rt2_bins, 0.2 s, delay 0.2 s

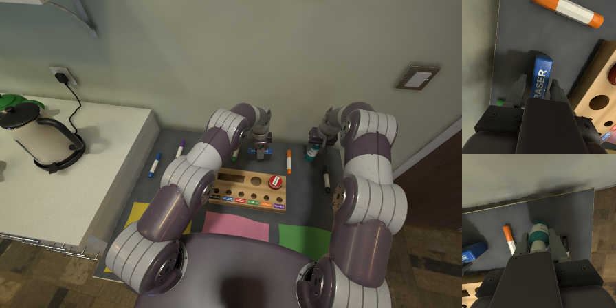R 614 -256 882, 17 0 -98, 1 -100 0, 39. L 578 -26 848, 2 -10 -99, -99 -14 0, 50. Base. Head 10 55. Camera 16 11 1610, 57 10 -82, 17 -99 0

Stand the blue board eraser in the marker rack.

0 128 128 128 128 128 128 255 128 128 128 128 128 128 254 128 128 128 128 128
